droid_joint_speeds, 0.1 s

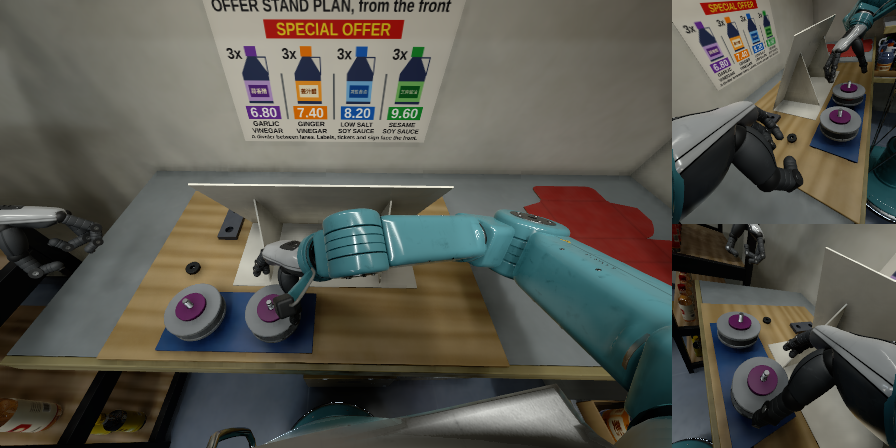R joints 63 22 -75 129 39 -80 74, 336 58 126, -17 28 -95, 87 49 -1, 96, tips 16 -11 123, 24 106 124, 6 103 125. L joints 46 63 -24 76 110 -95 -35, 430 390 164, -36 -30 -89, -64 77 0, 18, tips 17 -23 107, 17 -70 108, 6 -43 74. Torso joints 353. Base. Camera 130 -13 527, 65 -11 -75, -16 -99 0

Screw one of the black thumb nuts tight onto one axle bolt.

[0.00, 0.00, 0.00, 0.00, 0.00, 0.00, 0.00, 0.00, 0.000, 0.000, 0.000, 0.000, 0.000, 0.000, 0.000, 0.000, 0.000, 0.00, 0.00, 0.00, 0.00, 0.00, 0.00, 0.00, 0.81, 0.000, 0.000, 0.000, 0.000, 0.000, 0.000, 0.000, 0.000, 0.000, 0.000, 0.000, 0.000, 0.00]
